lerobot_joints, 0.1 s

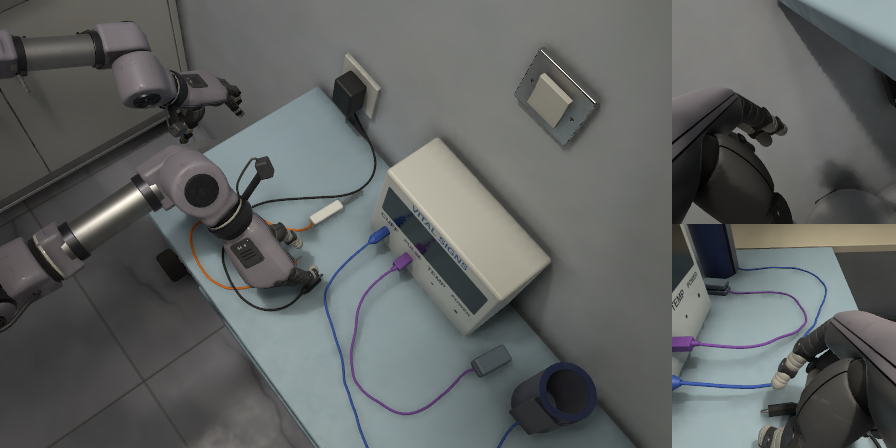R joints 10 -2 87 -43 -78 122, 529 -376 890, 57 -8 -82, -27 -96 -10, 18, tips 14 23 124, 22 69 125, 5 43 74, -11 40 66, -27 37 60. L joints 30 -16 40 153 36 -160, 595 -12 734, 0 0 -100, -100 0 0, 96, tips 15 12 123, 26 -105 124, 5 -106 125, -16 -106 122, -40 -102 103. Torso joints 516. Camera 270 -651 1855, 31 27 -91, 79 -61 9
{"right_j1.pos": 9.8, "right_j2.pos": -2.1, "right_j3.pos": 86.7, "right_j4.pos": -43.0, "right_j5.pos": -78.1, "right_j6.pos": 121.6, "right_grip.pos": 19, "right_thumb_x.pos": 14.5, "right_thumb_y.pos": 22.7, "right_thumb_z.pos": 123.9, "right_index_x.pos": 22.5, "right_index_y.pos": 69.4, "right_index_z.pos": 125.3, "right_middle_x.pos": 5.0, "right_middle_y.pos": 43.0, "right_middle_z.pos": 73.7, "right_ring_x.pos": -11.3, "right_ring_y.pos": 40.1, "right_ring_z.pos": 65.9, "right_little_x.pos": -27.0, "right_little_y.pos": 37.4, "right_little_z.pos": 59.5, "left_j1.pos": 30.0, "left_j2.pos": -15.6, "left_j3.pos": 40.2, "left_j4.pos": 153.0, "left_j5.pos": 36.1, "left_j6.pos": -159.6, "left_grip.pos": 100, "left_thumb_x.pos": 15.0, "left_thumb_y.pos": 12.0, "left_thumb_z.pos": 123.1, "left_index_x.pos": 25.9, "left_index_y.pos": -105.4, "left_index_z.pos": 124.4, "left_middle_x.pos": 5.0, "left_middle_y.pos": -106.2, "left_middle_z.pos": 125.3, "left_ring_x.pos": -16.1, "left_ring_y.pos": -106.3, "left_ring_z.pos": 121.7, "left_little_x.pos": -39.7, "left_little_y.pos": -102.0, "left_little_z.pos": 103.2, "t1.pos": 516.1}

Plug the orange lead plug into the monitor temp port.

{"right_j1.pos": 7.7, "right_j2.pos": -3.8, "right_j3.pos": 87.1, "right_j4.pos": -45.0, "right_j5.pos": -76.7, "right_j6.pos": 123.5, "right_grip.pos": 19, "right_thumb_x.pos": 14.6, "right_thumb_y.pos": 22.8, "right_thumb_z.pos": 123.9, "right_index_x.pos": 22.5, "right_index_y.pos": 69.4, "right_index_z.pos": 125.3, "right_middle_x.pos": 5.0, "right_middle_y.pos": 43.1, "right_middle_z.pos": 73.2, "right_ring_x.pos": -11.4, "right_ring_y.pos": 40.1, "right_ring_z.pos": 66.0, "right_little_x.pos": -27.3, "right_little_y.pos": 37.4, "right_little_z.pos": 59.0, "left_j1.pos": 30.0, "left_j2.pos": -15.6, "left_j3.pos": 40.3, "left_j4.pos": 153.0, "left_j5.pos": 36.1, "left_j6.pos": -159.6, "left_grip.pos": 100, "left_thumb_x.pos": 15.0, "left_thumb_y.pos": 12.0, "left_thumb_z.pos": 123.1, "left_index_x.pos": 25.9, "left_index_y.pos": -105.4, "left_index_z.pos": 124.4, "left_middle_x.pos": 5.0, "left_middle_y.pos": -106.2, "left_middle_z.pos": 125.3, "left_ring_x.pos": -16.1, "left_ring_y.pos": -106.3, "left_ring_z.pos": 121.7, "left_little_x.pos": -39.7, "left_little_y.pos": -102.0, "left_little_z.pos": 103.2, "t1.pos": 516.1}
